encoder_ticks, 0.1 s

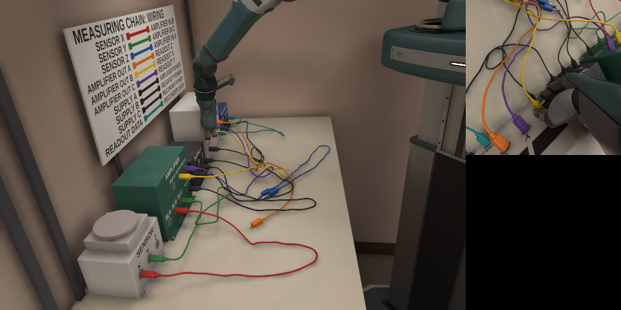R joints 57 82 51 40 -123, 388 -574 116, -19 -63 -75, 37 66 -65, 8, tips 17 39 122, 25 61 125, 6 61 125. Torso joints 849. Base. Camera 751 502 567, -34 -83 -44, -91 41 -9
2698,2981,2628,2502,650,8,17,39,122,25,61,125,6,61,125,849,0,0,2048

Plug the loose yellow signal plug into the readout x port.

2698,2986,2614,2504,651,0,19,67,107,20,45,118,5,45,116,849,0,0,2048
